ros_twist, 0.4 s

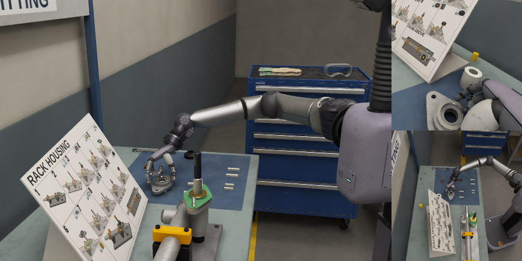R 551 -319 26, -5 53 -85, 100 9 0, 41, tips 12 3 104, 13 76 105, 5 37 63, -8 34 56. Base. Camera 593 850 572, -12 -94 -31, -99 13 -1

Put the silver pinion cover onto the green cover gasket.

twist: {linear: {x: 0.000, y: 0.000, z: 0.000}, angular: {x: 0.00, y: 0.00, z: 0.00}}
gripper: {position: 0.030}
thumb: {thumb_x: 0.001, thumb_y: 0.017, thumb_z: 0.000}
index: {index_x: 0.001, index_y: -0.022, index_z: 0.000}
middle: {middle_x: 0.000, middle_y: 0.000, middle_z: 0.000}
ring: {ring_x: 0.000, ring_y: 0.000, ring_z: 0.000}
cmd_vel: {linear: {x: 0.000, y: 0.000}, angular: {z: 0.000}}
